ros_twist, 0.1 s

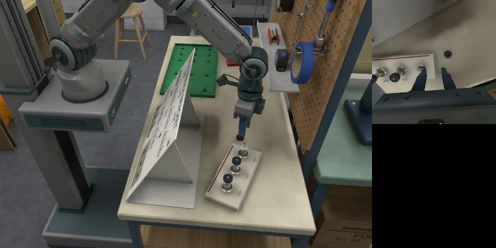R 613 -151 921, 0 0 -100, 36 93 0, 35. Base. Camera 504 -848 1546, -8 74 -66, 100 9 -1

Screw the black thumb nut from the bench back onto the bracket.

twist: {linear: {x: -0.004, y: 0.131, z: -0.123}, angular: {x: 0.00, y: 0.00, z: 0.00}}
gripper: {position: 0.035}
cmd_vel: {linear: {x: 0.000, y: 0.000}, angular: {z: 0.00}}
